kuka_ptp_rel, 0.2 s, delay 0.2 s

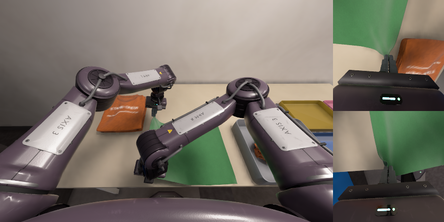R joints 86 2 -105 120 -70 -23 30, 260 79 114, 12 21 -97, -7 -97 -22, 2. L joints 93 -6 -125 45 -78 23 -35, 579 78 113, -7 20 -98, -7 98 21, 2. Torso joints 771. Base. Head 0 50. Camera 133 0 682, 64 0 -77, 0 -100 0

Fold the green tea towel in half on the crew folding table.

R: PTP_REL {A1 -0.05, A2 -0.30, A3 -0.02, A4 0.00, A5 -0.23, A6 -0.33, A7 0.83}
R: GRIP(0.0)
L: PTP_REL {A1 0.00, A2 0.02, A3 0.05, A4 0.03, A5 -0.01, A6 -0.06, A7 0.02}
L: GRIP(0.0)
